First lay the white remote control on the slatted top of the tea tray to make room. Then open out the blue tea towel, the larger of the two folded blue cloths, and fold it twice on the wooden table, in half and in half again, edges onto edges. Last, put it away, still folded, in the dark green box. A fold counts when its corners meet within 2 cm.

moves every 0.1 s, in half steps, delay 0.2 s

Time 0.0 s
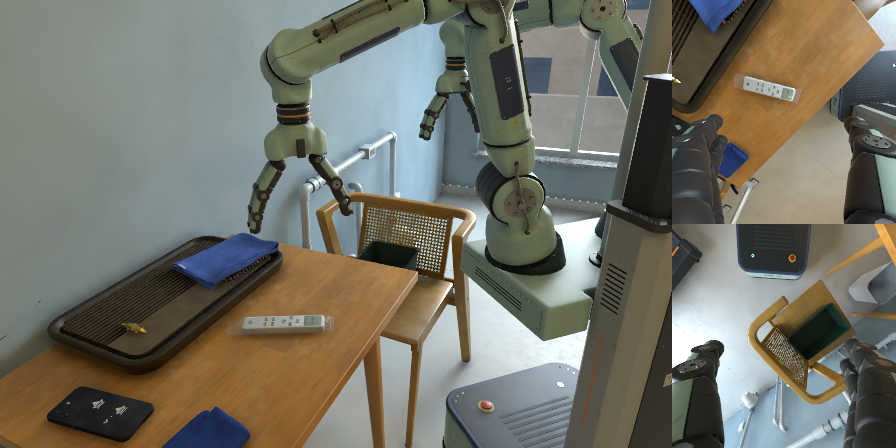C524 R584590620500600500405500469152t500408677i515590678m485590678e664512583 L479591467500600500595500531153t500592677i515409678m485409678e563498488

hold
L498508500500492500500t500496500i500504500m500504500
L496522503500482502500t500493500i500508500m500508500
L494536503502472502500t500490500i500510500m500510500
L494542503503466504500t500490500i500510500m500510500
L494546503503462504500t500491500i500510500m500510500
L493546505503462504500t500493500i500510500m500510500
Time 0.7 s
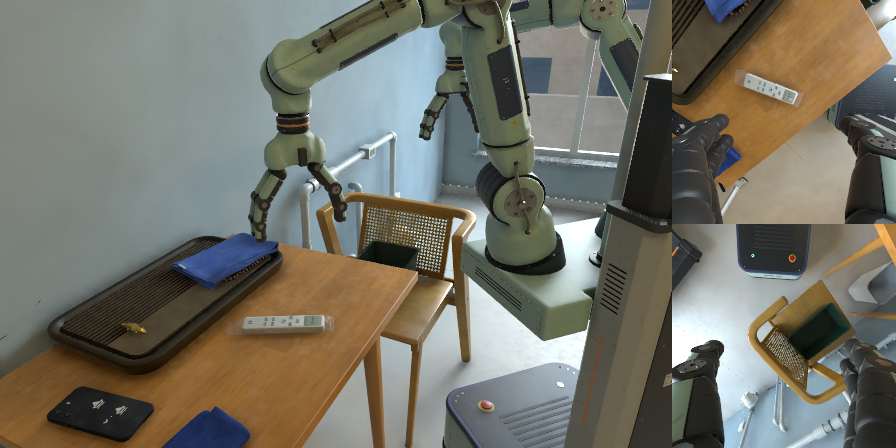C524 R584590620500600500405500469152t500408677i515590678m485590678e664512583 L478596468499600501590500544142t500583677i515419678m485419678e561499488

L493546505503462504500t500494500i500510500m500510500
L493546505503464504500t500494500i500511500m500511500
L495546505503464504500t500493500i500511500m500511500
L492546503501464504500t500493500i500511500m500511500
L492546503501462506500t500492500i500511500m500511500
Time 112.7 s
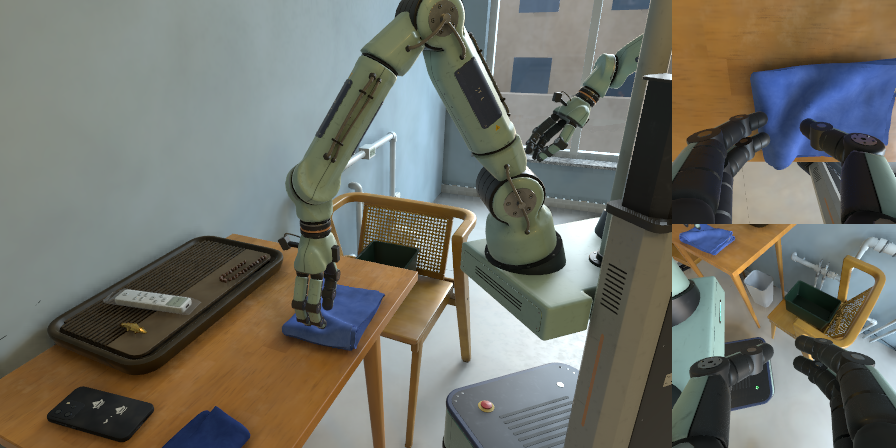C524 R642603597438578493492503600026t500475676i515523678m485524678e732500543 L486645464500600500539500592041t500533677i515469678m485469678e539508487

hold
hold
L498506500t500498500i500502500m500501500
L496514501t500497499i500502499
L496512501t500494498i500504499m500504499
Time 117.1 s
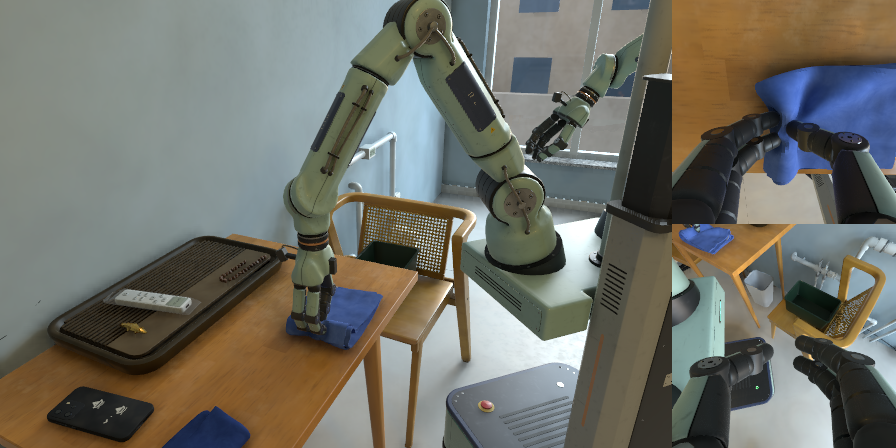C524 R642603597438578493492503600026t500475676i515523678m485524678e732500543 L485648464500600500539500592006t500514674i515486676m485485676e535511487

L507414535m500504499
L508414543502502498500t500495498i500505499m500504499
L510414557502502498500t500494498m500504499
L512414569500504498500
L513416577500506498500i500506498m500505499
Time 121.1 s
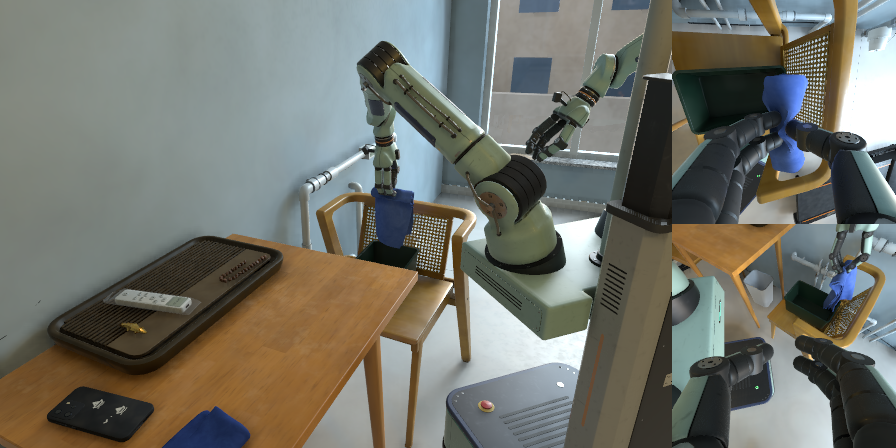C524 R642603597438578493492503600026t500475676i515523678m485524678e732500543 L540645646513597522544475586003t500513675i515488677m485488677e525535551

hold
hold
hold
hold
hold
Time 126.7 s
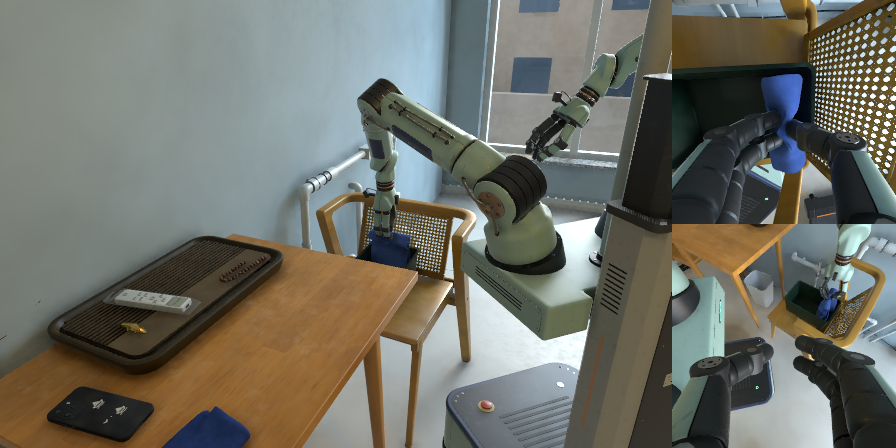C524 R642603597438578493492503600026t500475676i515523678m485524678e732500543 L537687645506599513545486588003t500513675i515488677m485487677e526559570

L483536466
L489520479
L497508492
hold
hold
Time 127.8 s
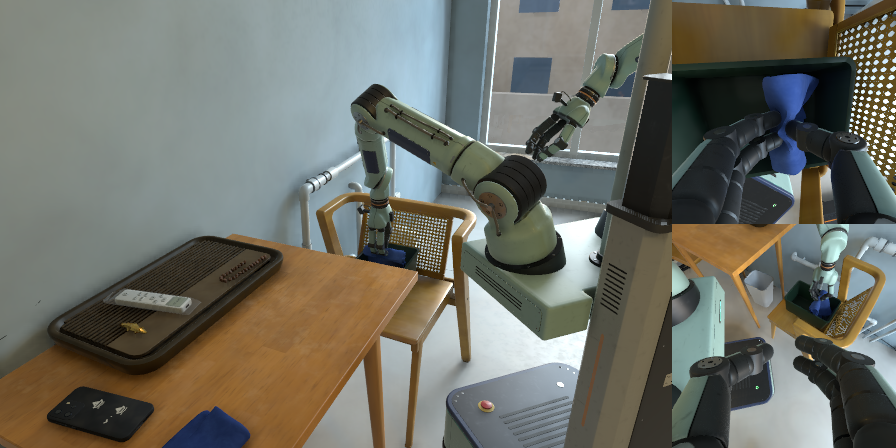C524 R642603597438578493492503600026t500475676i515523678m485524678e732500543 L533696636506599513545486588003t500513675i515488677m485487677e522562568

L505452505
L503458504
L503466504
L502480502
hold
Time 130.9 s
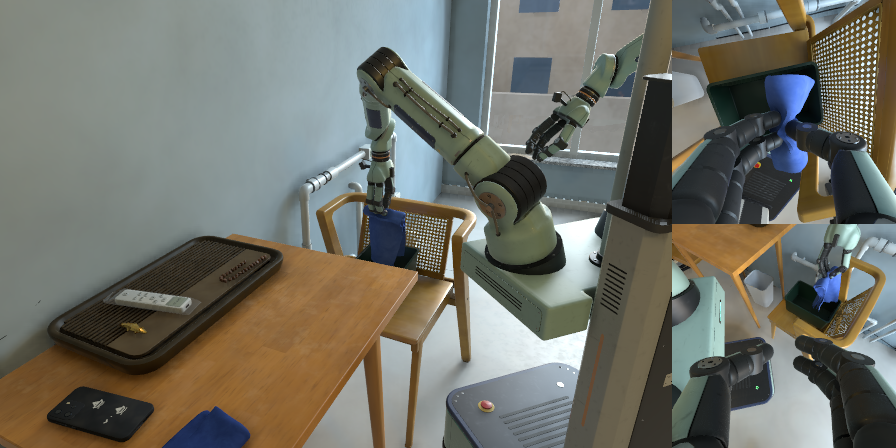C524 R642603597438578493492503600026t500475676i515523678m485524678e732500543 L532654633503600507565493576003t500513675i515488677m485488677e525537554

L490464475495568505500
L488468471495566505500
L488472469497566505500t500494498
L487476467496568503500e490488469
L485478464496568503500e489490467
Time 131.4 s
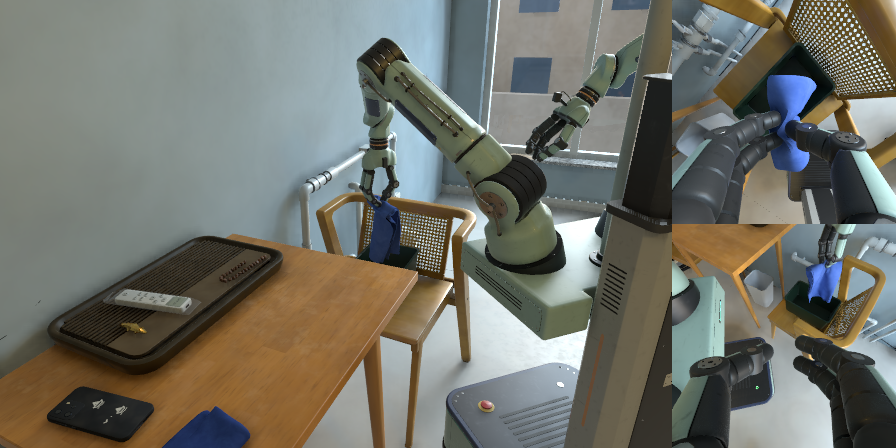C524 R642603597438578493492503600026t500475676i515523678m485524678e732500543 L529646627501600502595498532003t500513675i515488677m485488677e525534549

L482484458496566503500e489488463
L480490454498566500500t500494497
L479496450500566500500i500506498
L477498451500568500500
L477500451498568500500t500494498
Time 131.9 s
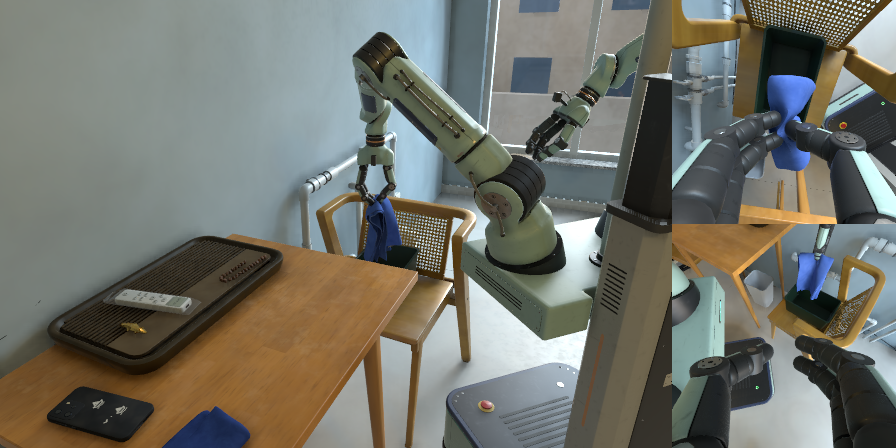C524 R642603597438578493492503600026t500475676i515523678m485524678e732500543 L525642617500600500596500473002t500512675i515488677m485488677e523530540

L477500451498566498500
L477502449498566498500
L477502449500566500500m500505499e490492455
L479502450500568500500e490494455
L479504450498568500500
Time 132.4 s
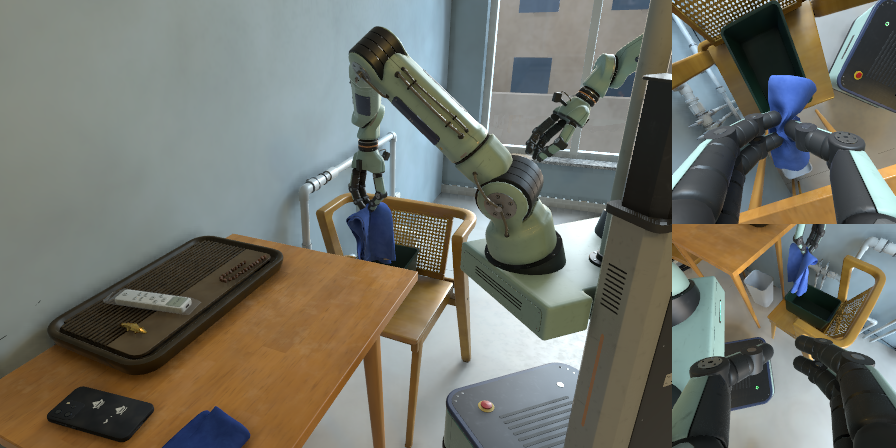C524 R642603597438578493492503600026t500475676i515523678m485524678e732500543 L519642603500600500564500423002t500512675i515488677m485488677e521527529

L479508452498566498500t500493497
L480514454500566498500i500507498
L480526456500566500500m500504498
L480538456500568500500
L482548460498566500500e475522479
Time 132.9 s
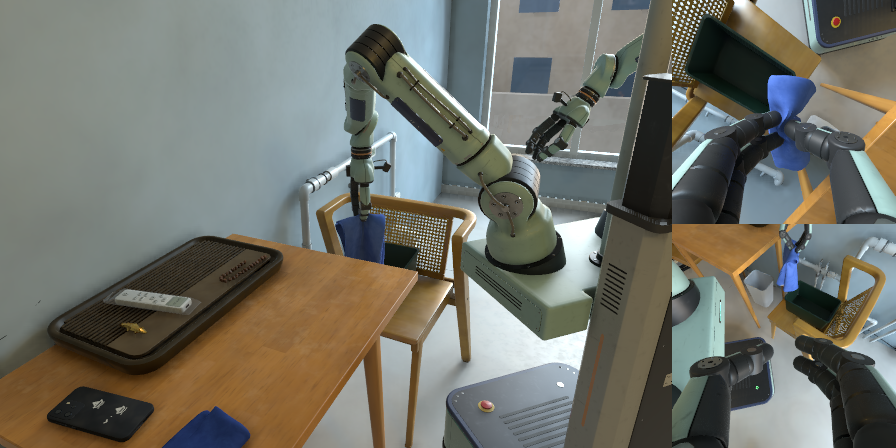C524 R642603597438578493492503600026t500475676i515523678m485524678e732500543 L513646590500600500503500400000t500512675i515488677m485489677e518525517

L483552466500560500500
L489546475500546500500
L492532485500532500500
L495516491500518500500
hold
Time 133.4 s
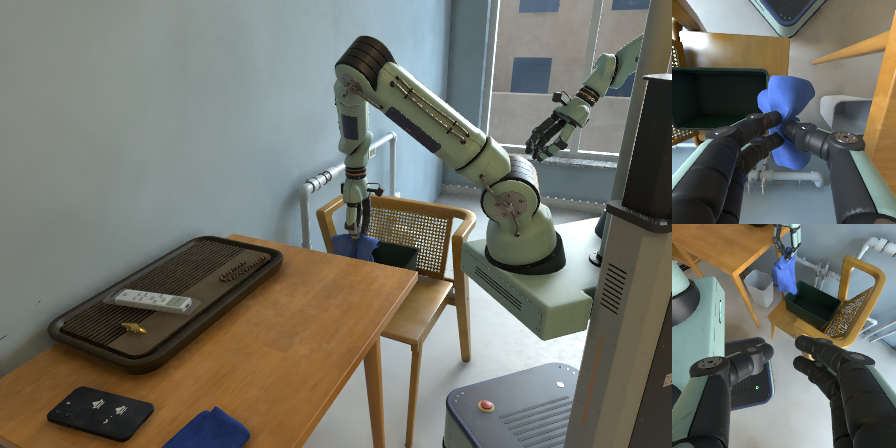C524 R642603597438578493492503600026t500475676i515523678m485524678e732500543 L509657583500600500459500409000t500512675i515488677m485490677e513530514

hold
hold
hold
hold
hold
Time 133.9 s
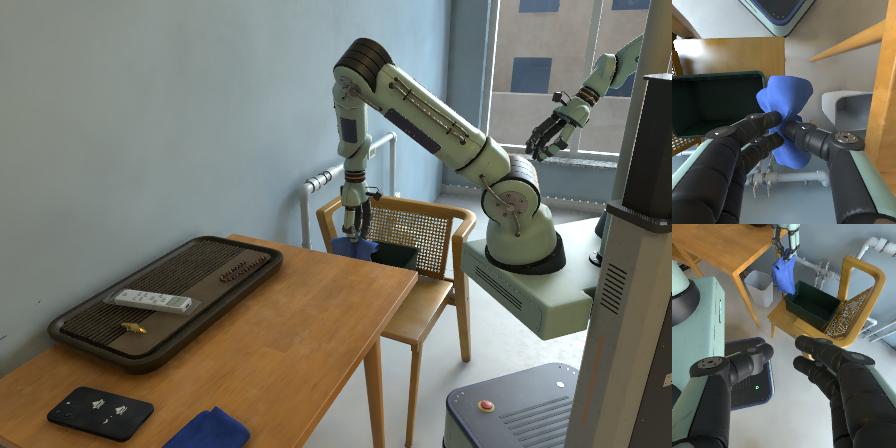C524 R642603597438578493492503600026t500475676i515523678m485524678e732500543 L509658582500600500455500411000t500512675i515489677m485490676e512531514

hold
hold
hold
hold
hold
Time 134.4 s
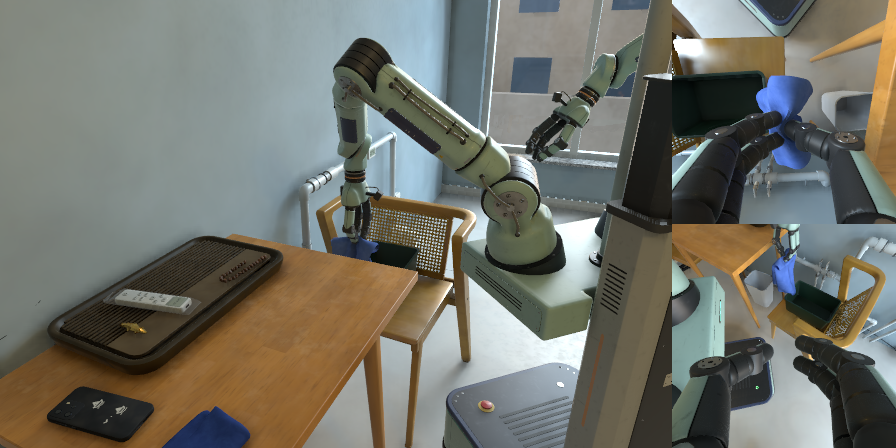C524 R642603597438578493492503600026t500475676i515523678m485524678e732500543 L509658582500600500455500411000t500512675i515489677m485490676e512531514

hold
hold
hold
hold
hold
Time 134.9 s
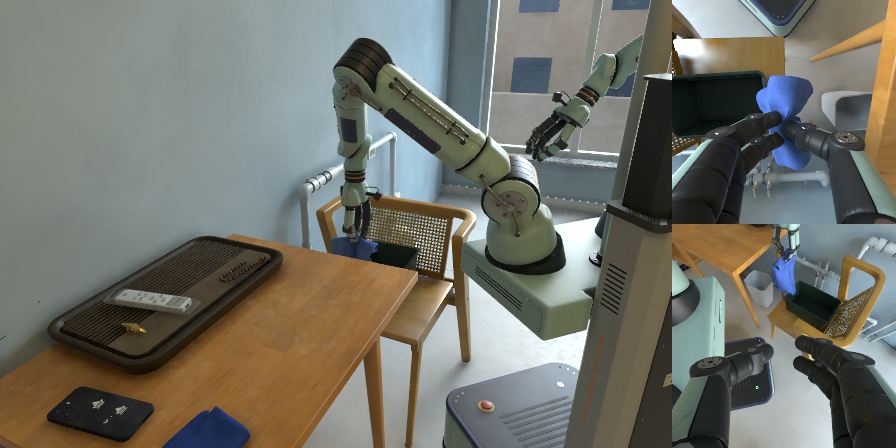C524 R642603597438578493492503600026t500475676i515523678m485524678e732500543 L509658582500600500455500411000t500512675i515489677m485490676e512531514

hold
L500496498498500502500
L494478489489500506500
L489464477479500511500
L486488472474500514500m500504499
L487530476475500511500
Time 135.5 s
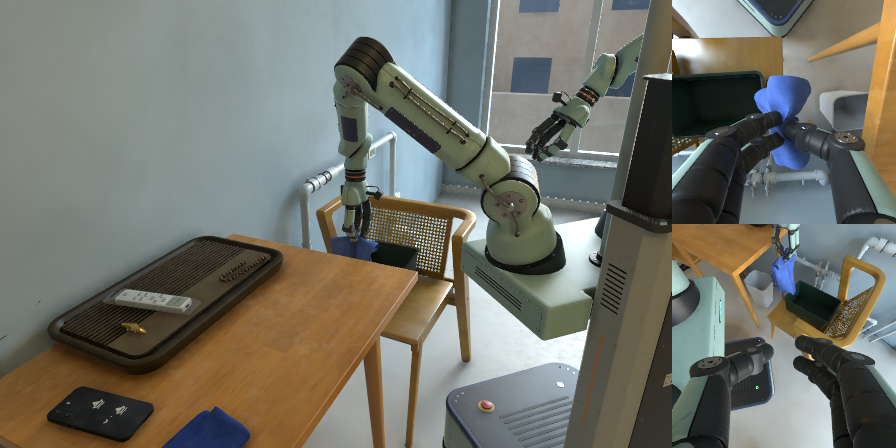C524 R642603597438578493492503600026t500475676i515523678m485524678e732500543 L508655580497600495455494411000t500512675i515489677m485490676e515529515

L493570491483500506500
L503582508e466560547
L510576513e468556535
L508558513
L503532508
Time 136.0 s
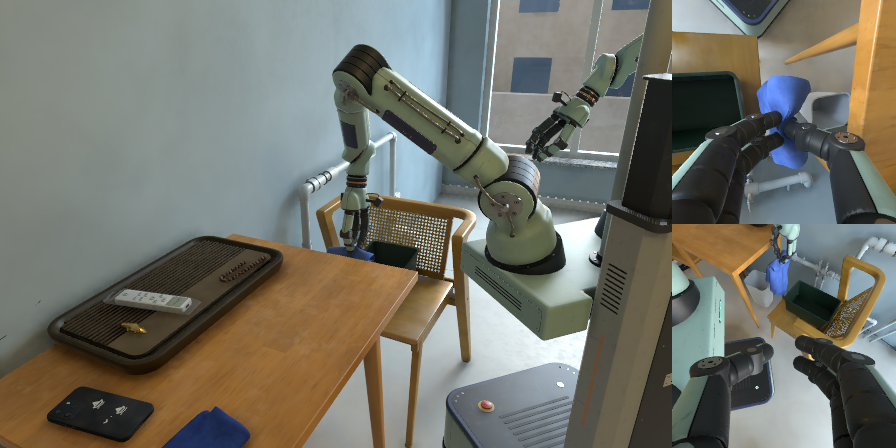C524 R642603597438578493492503600026t500475676i515523678m485524678e732500543 L506665577491598481456479413000t500512675i515489677m485490677e511537525

hold
hold
hold
hold
hold
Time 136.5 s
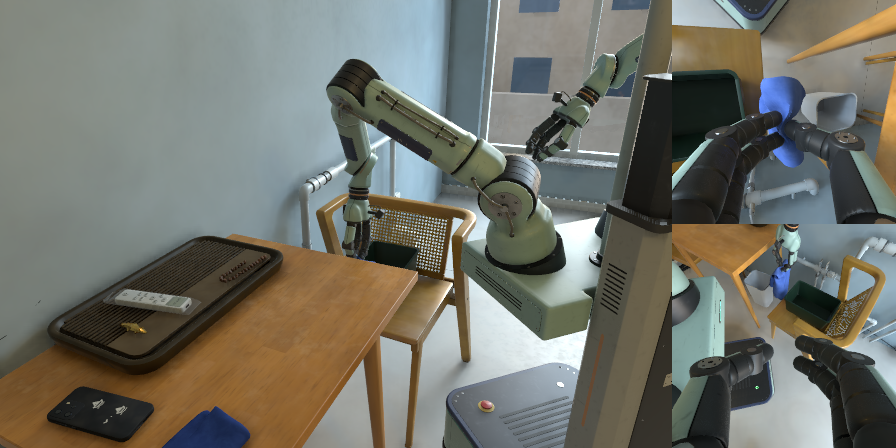C524 R642603597438578493492503600026t500475676i515523678m485524678e732500543 L507673578491598481456479413000t500512675i515489677m485490677e508542529

hold
hold
hold
hold
hold
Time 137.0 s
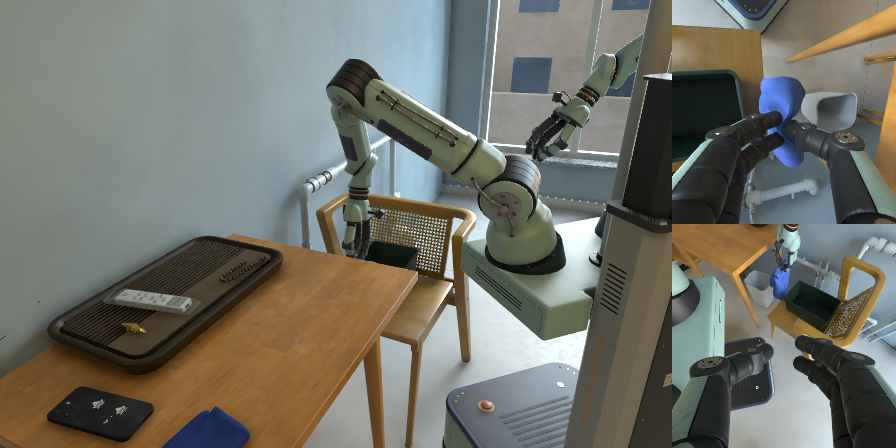C524 R642603597438578493492503600026t500475676i515523678m485524678e732500543 L507673578491598481456479413000t500512675i515489677m485490677e508542529

hold
hold
hold
hold
hold
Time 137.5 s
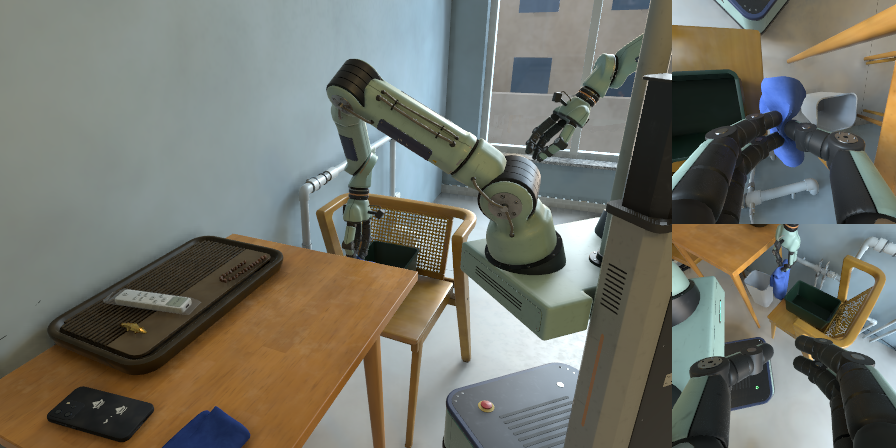C524 R642603597438578493492503600026t500475676i515523678m485524678e732500543 L507673578491598481456479413000t500512675i515489677m485490677e508542529

hold
hold
hold
hold
hold
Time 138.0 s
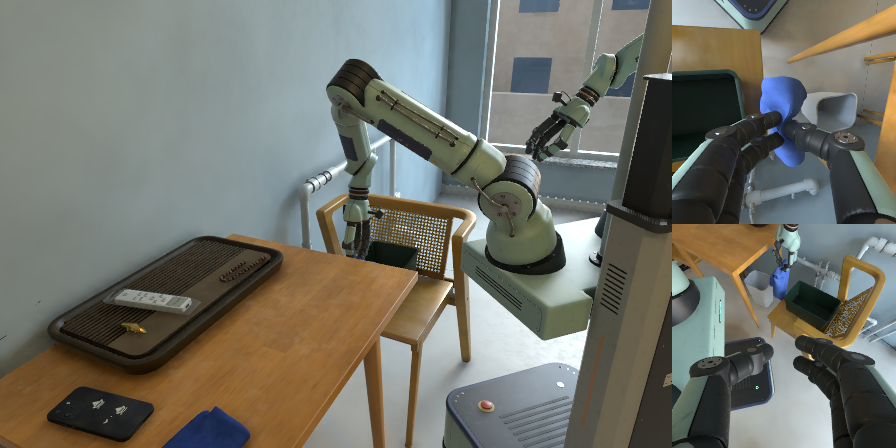C524 R642603597438578493492503600026t500475676i515523678m485524678e732500543 L507673578491598481456479413000t500512675i515489677m485490677e508542529

hold
hold
hold
L500500500
hold
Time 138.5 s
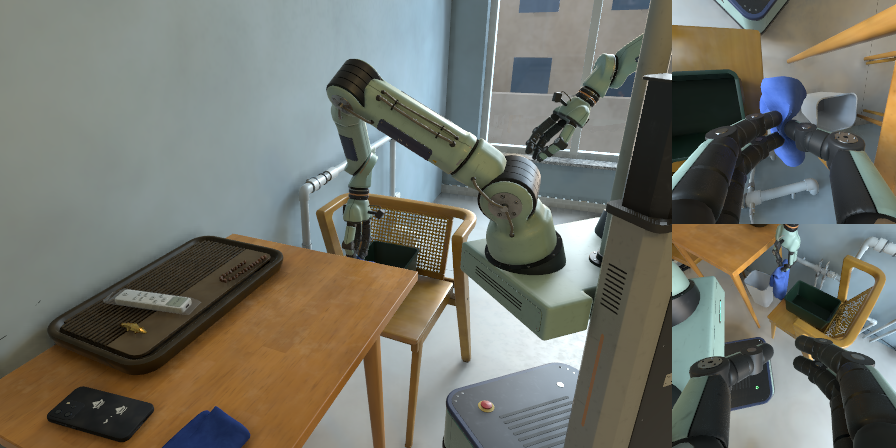C524 R642603597438578493492503600026t500475676i515523678m485524678e732500543 L507673578491598481456479413000t500512675i515489677m485490677e508542529

hold
hold
hold
hold
hold
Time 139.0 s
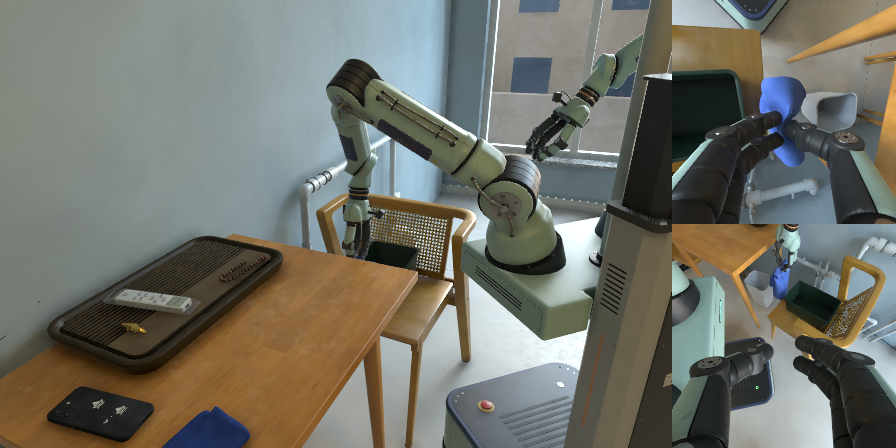C524 R642603597438578493492503600026t500475676i515523678m485524678e732500543 L507673578491598481456479413000t500512675i515489677m485490677e508542529

L511506523508500497500
L525514547515500494500
L533524566519502491500
L536530574521502491500
L536540574517500492500
L536546570513500494500
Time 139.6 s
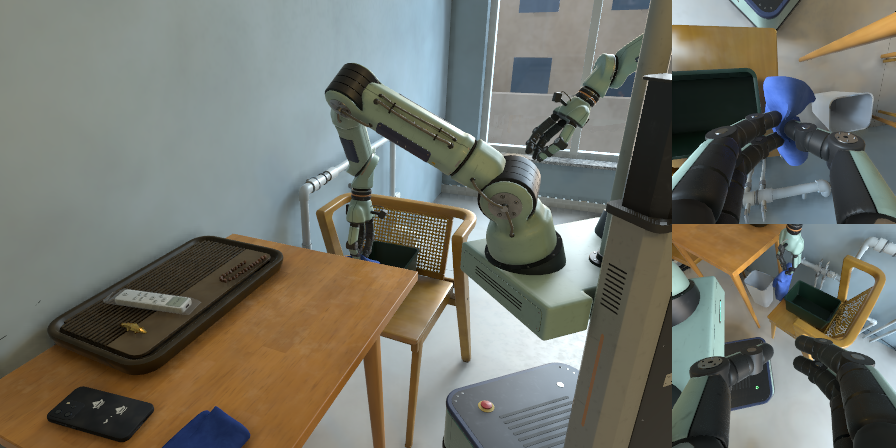C524 R642603597438578493492503600026t500475676i515523678m485524678e732500543 L511676587494599489455488412000t500512675i515489677m485490677e507545530

L535550566511500494500e489556540
L533550564511500494500e489558534
L531552562513500494500
L531554562514500496500
L531556560512500496500
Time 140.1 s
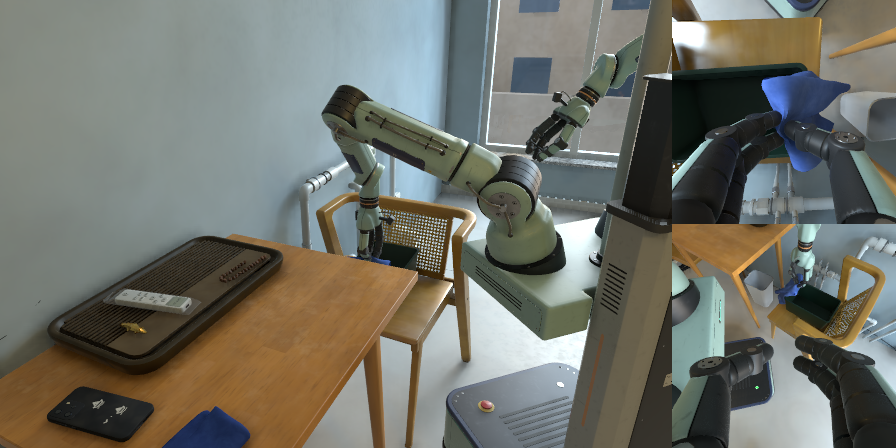C524 R642603597438578493492503600026t500475676i515523678m485524678e732500543 L520688605501600500455501411000t500511675i515489677m485490677e504559540

L531556560511500494500
L529558561513500494500
L528558559513500494500e502564528
L530558558513500494500e504568528
L528556557513500494500e506568525
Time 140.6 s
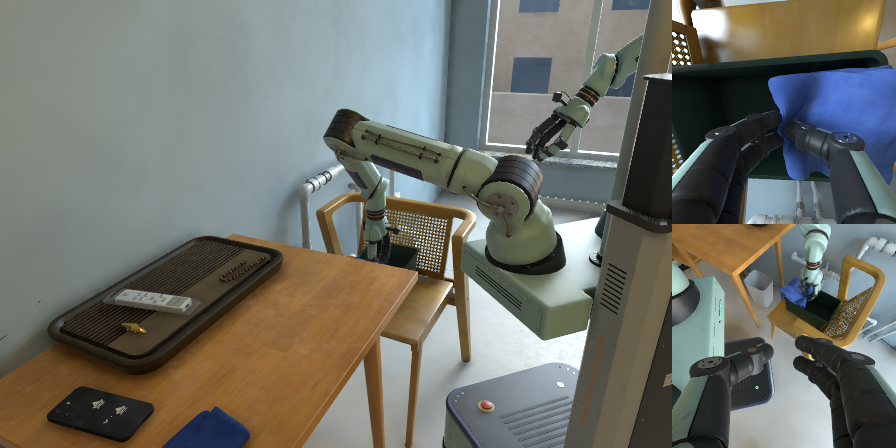C524 R642603597438578493492503600026t500475676i515523678m485524678e732500543 L528702621505599510455512411000t500511675i515489678m485489677e504574550

L526550553514500496500
L525544549512500496500
L525540547512500496500
L523536547512500496500
L520532544512500496500
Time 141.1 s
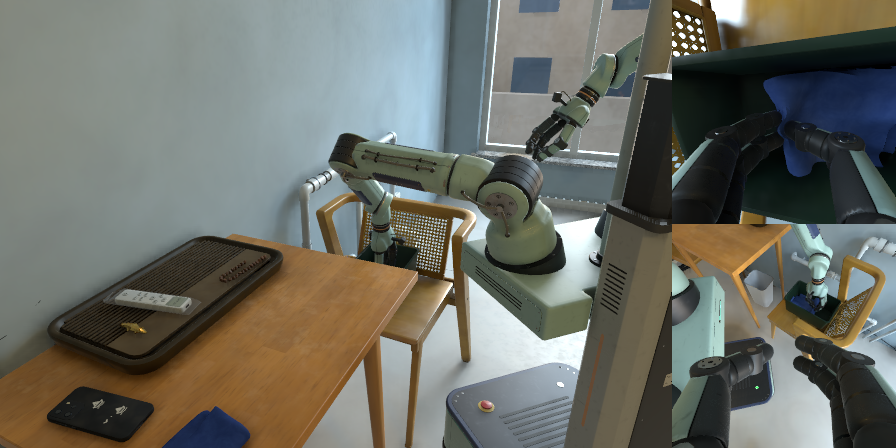C524 R642603597438578493492503600026t500475676i515523678m485524678e732500543 L536716635510597520456523413000t500511675i515489678m485489677e507591558

L517526536510500497500
L511516521506500497500
hold
hold
hold
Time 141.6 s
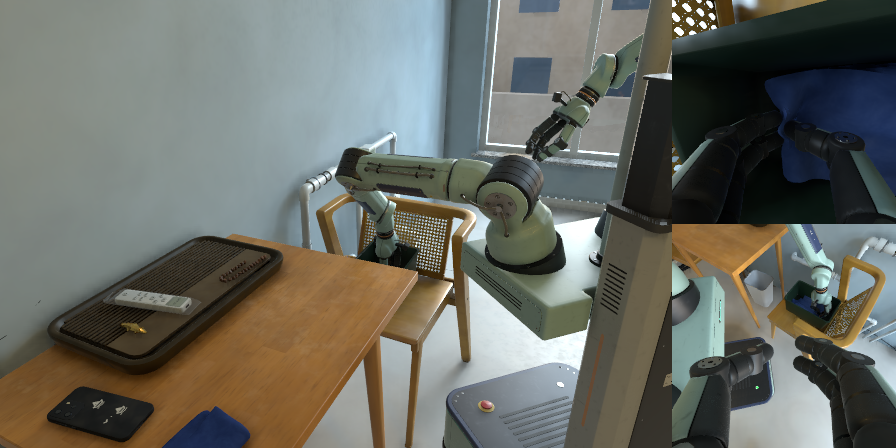C524 R642603597438578493492503600026t500475676i515523678m485524678e732500543 L541724645514595527457531415000t500511675i515489678m485489677e510601562

L495474493498500502500
L492444485492500503500e491452491
L489414477489500506500e492426489
L488400471487500506500e496412488
L486392470485500506500e503404490
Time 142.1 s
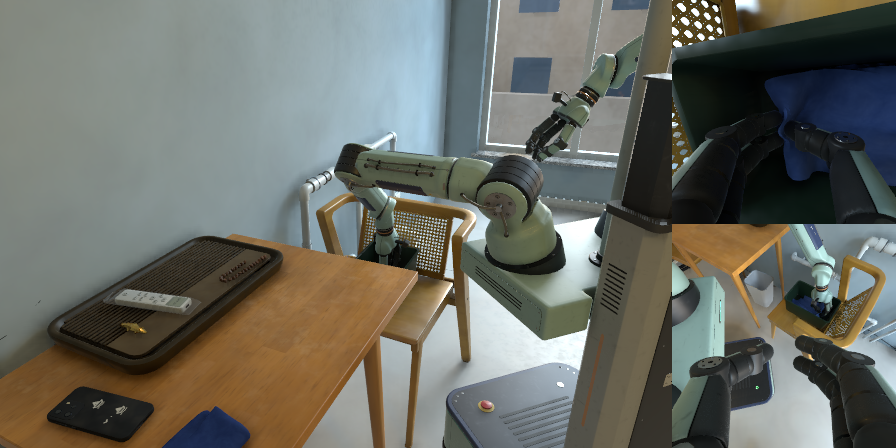C524 R642603597438578493492503600026t500475676i515523678m485524678e732500543 L540716643512596525456528414000t500511675i515489678m485489677e508592560

L485390468483500506500e506408487
L487390467485496506500e505410477
L487390465486492504500
L487390461488488502500
L489390461490486501500
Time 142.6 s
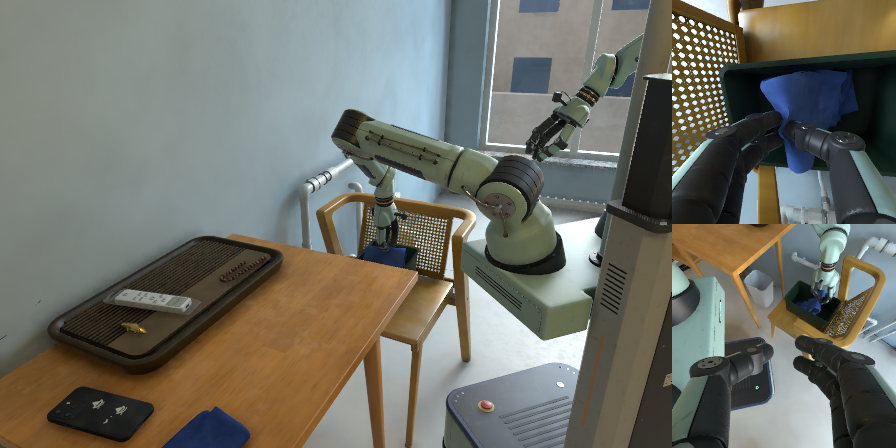C524 R642603597438578493492503600026t500475676i515523678m485524678e732500543 L536689635506599514457515411000t500511675i515489678m485489677e509568555

L489392461490486503500e512418458
L489392461490486503500e514424458
L489392461490484501500e518426457
L488392459490484501500e522428457
L489396453490484501500e524430452
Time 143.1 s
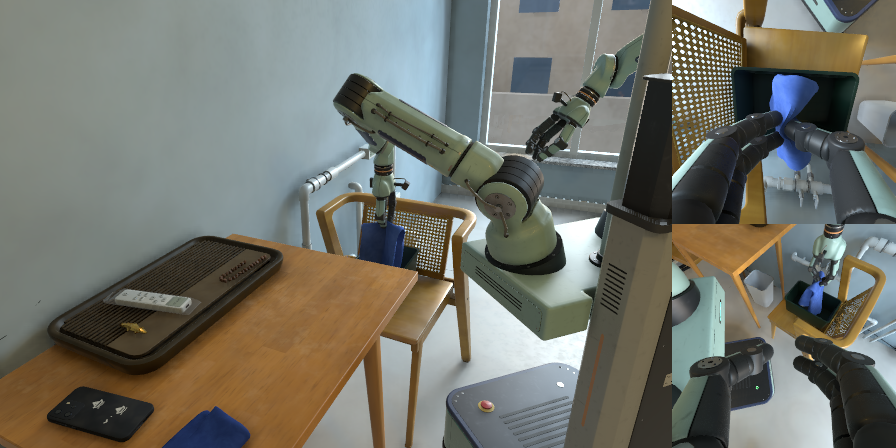C524 R642603597438578493492503600026t500475676i515523678m485524678e732500543 L533661625502600507468507406000t500511675i515489677m485489677e512546544

L493404447490480501500e525432450
L495426448492466499500
L499452452496450499500
L502468453498440498500
L501474449498438500500
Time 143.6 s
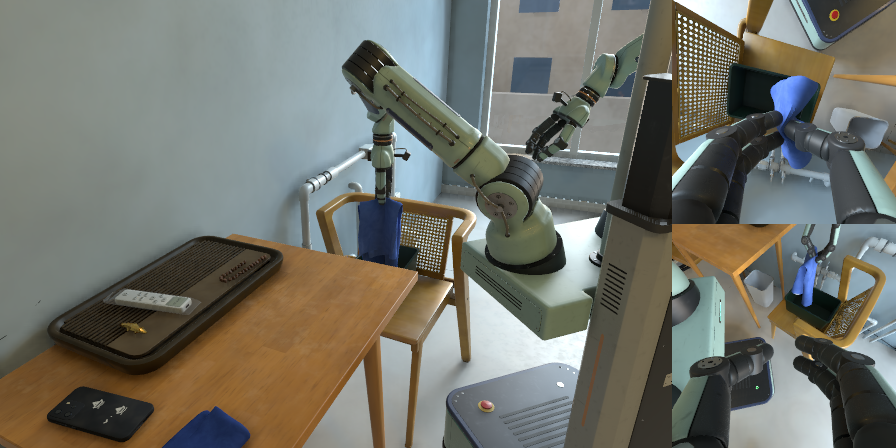C524 R642603597438578493492503600026t500475676i515523678m485524678e732500543 L530638613500600501490501401000t500511675i515490677m485489677e518530531

L503476447498438500500
L504478445500438498500e524464454
L504478445500438498500
L504480445500440498500
L504478445498440498500
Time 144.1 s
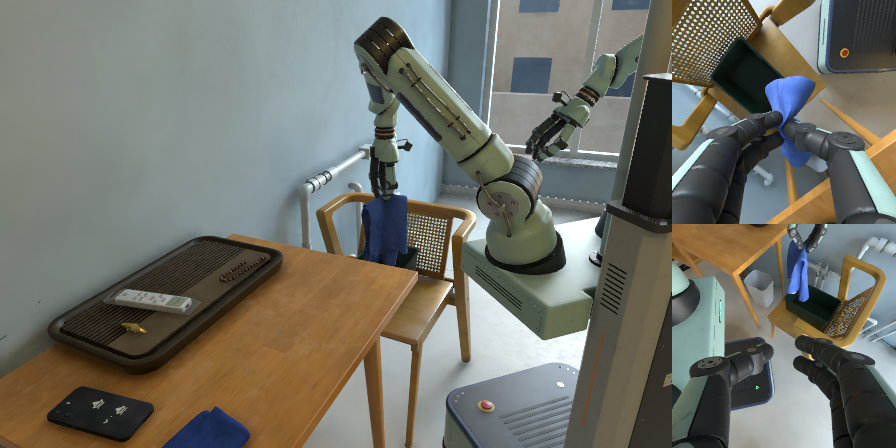C524 R642603597438578493492503600026t500475676i515523678m485524678e732500543 L531632599500600501544501410000t500511675i515490677m485489677e525519519

L504480443498438498500
L504480445500438500500
L504484445500440500500
L503488445500440498500
L503492445498440498500
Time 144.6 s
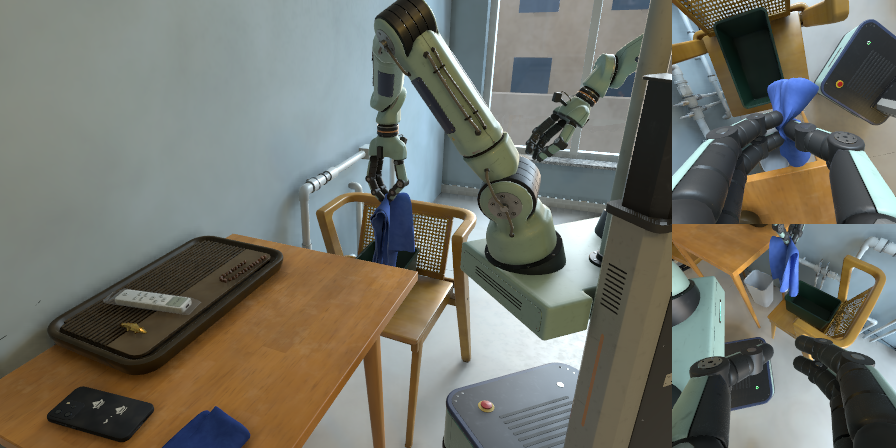C524 R642603597438578493492503600026t500475676i515523678m485524678e732500543 L532627585500600501585501447000t500511675i515490677m485490677e537509508

L504498443498440498500
L504504439500438500500
L503510437500438500500
L501514437498440498500
L500520439498440498500
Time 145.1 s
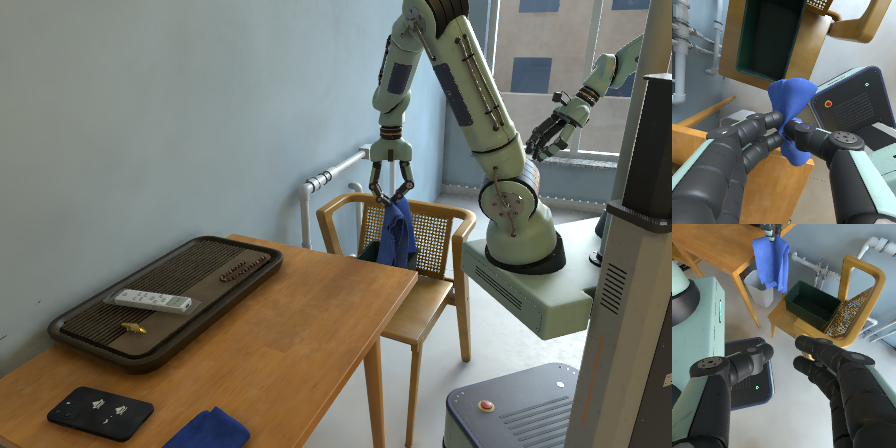C524 R642603597438578493492503600026t500475676i515523678m485524678e732500543 L533626570500600501600500499000t500511675i515490677m485490677e550502500

L494522440500440500500
L485524437500448500500
L473524433500458500500
L452526428498476500500
L435526422
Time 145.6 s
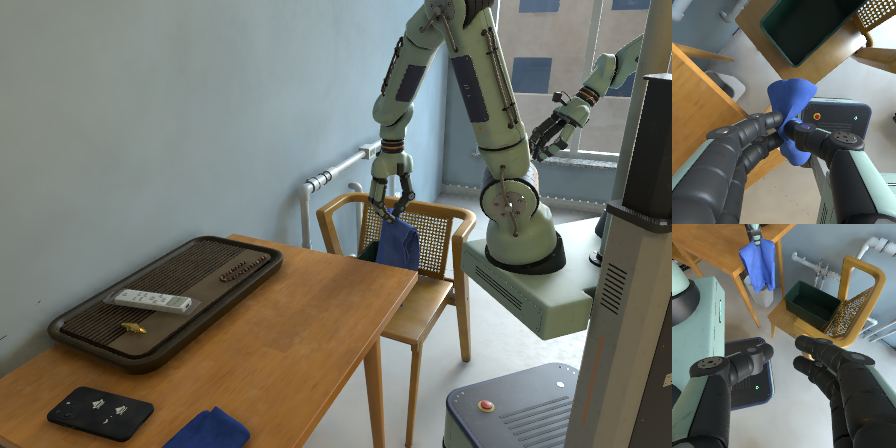C524 R642603597438578493492503600026t500475676i515523678m485524678e732500543 L531632554500600501588499548000t500511675i515490677m485490677e557499495

L423526422
L419526424500500500500
L420522430
L421520438
L423518442
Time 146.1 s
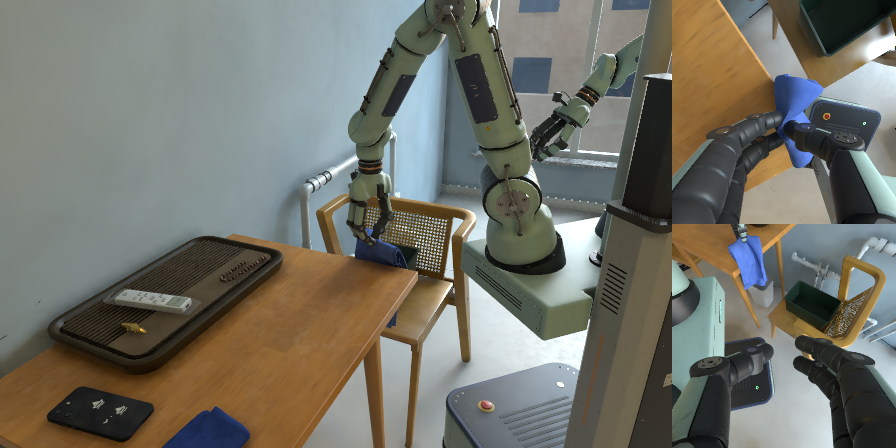C524 R642603597438578493492503600026t500475676i515523678m485524678e732500543 L515638536501600501584499554000t500511675i515490677m485490677e554500494

L424516446
L424514448
L424516448
L424516448
L424516448e457526484
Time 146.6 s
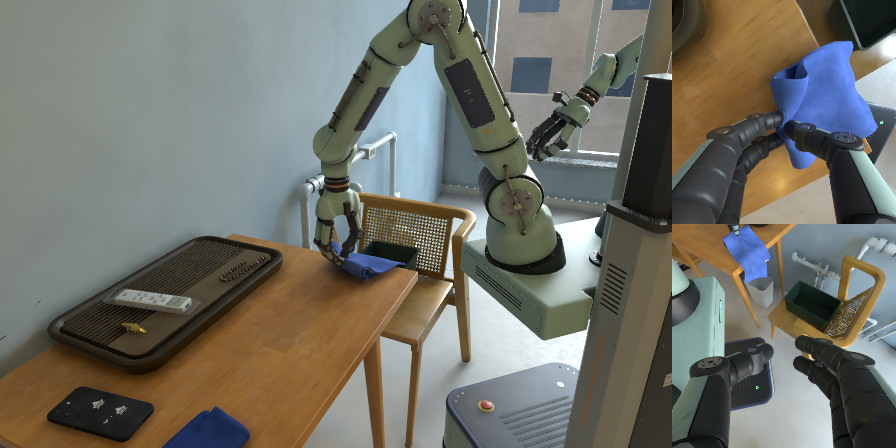C524 R642603597438578493492503600026t500475676i515523678m485524678e732500543 L495643521501600501584499554000t500511675i515490677m485490677e544505493

L424514450
L424514448
L435512456
L457510470
L477504483
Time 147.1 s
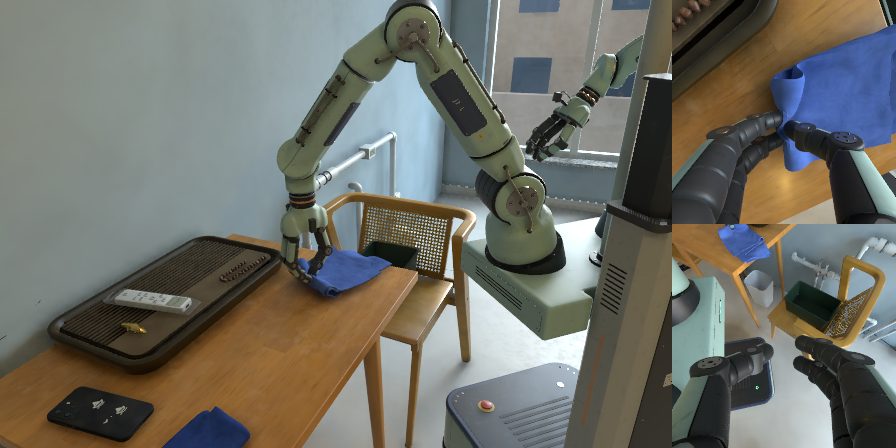C524 R642603597438578493492503600026t500475676i515523678m485524678e732500543 L474647507501600501584499554000t500511675i515490677m485490677e531513490

hold
hold
hold
L500500500500500502500
L502500498500498502500
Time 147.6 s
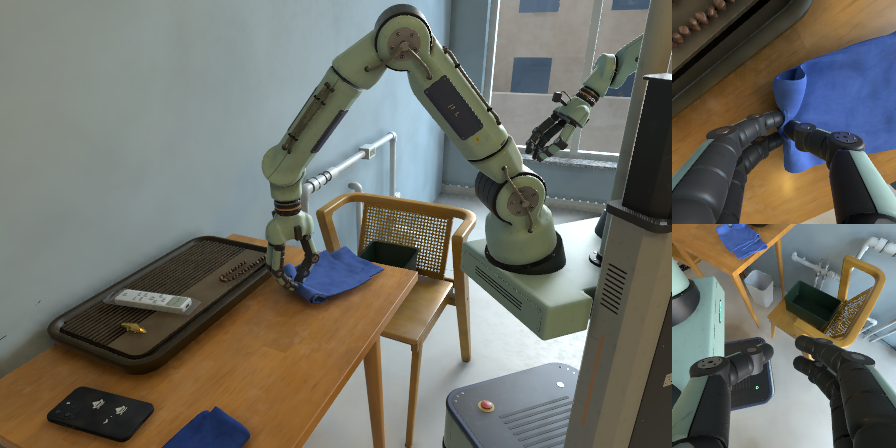C524 R642603597438578493492503600026t500475676i515523678m485524678e732500543 L469648504501600501584499554000t500511675i515490677m485490677e529515489

L511498480500488500500
L521498463498476500500
L529500449498468500500
L535500447500464500500
L539500446500464500500
